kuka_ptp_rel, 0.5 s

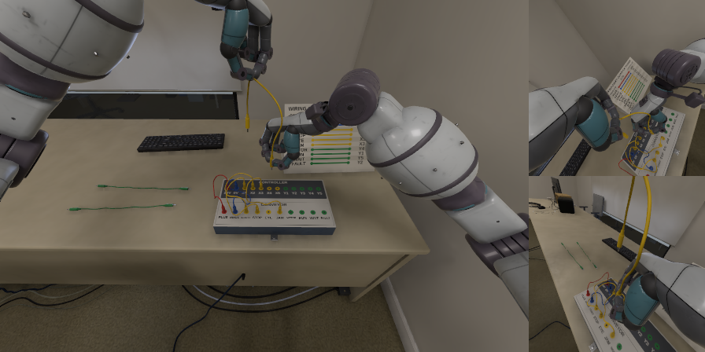R joints 80 40 -42 122 71 -79 36, 625 -20 276, -21 30 -93, 82 57 0, 0, tips 24 43 133, 27 69 135, 9 54 80. L joints 110 34 -47 115 76 -98 38, 646 26 487, -3 -4 -100, -82 58 0, 0, tips 24 -49 134, 28 -65 136, 9 -56 79. Torso joints 414. Base. Head 0 45. Camera 225 0 628, 71 0 -71, 0 -100 0

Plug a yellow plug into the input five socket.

R: PTP_REL {A1 6.88, A2 1.72, A3 5.10, A4 -0.16, A5 9.99, A6 -5.15, A7 -2.90}
R: SET_middle({middle_x 0.0, middle_y 2.0, middle_z -0.4})
L: PTP_REL {A1 -7.71, A2 3.47, A3 3.58, A4 0.68, A5 3.27, A6 5.82, A7 -0.02}
